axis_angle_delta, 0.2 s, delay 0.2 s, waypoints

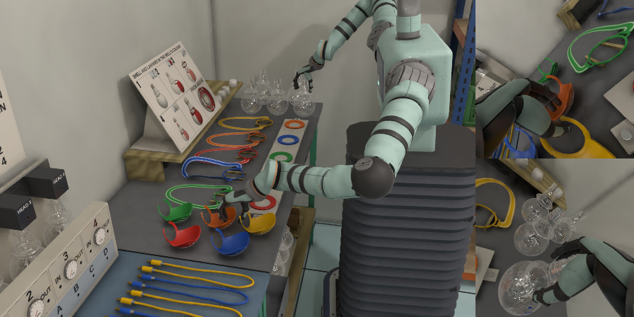R 341 -506 921, 0 0 -100, 81 -59 0, 59, tips 13 4 105, 20 75 106, 5 75 105. L 501 332 829, 17 0 -99, -99 2 -17, 29, tips 13 -19 105, 20 -60 105, 5 -60 106. Base. Camera 270 1400 1596, 17 -87 -47, -98 -17 -5

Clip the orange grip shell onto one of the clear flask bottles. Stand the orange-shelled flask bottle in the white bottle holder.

right position: 0.0 0.0 -0.4; gripper: 5.8; thumb: 0.0 -0.1 0.0; index: 0.0 0.0 0.0; middle: 0.0 0.0 0.0
left position: 0.1 0.0 -0.3; rotation: 0.65 -0.46 0.60 0.1; gripper: 2.8; thumb: 0.0 0.0 0.0; index: 0.0 0.0 0.0; middle: 0.0 0.1 -0.1
base: 0.0 0.0 0.1
